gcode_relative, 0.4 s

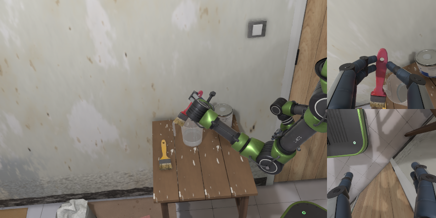R 363 -221 629, 0 0 -100, 100 0 0, 126, tips 0 -75 146, 12 74 147, -12 74 147. L 678 145 1031, 77 -59 -24, -58 -50 -64, 19, tips 0 19 144, 12 -17 146, -12 -18 146. Camera -145 1138 2058, 56 -52 -64, -73 -68 -9

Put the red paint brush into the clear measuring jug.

T2 G91 G1 X28.2 Y-6.0 Z14.8 A-10.8 B8.1 C8.7 S4.7
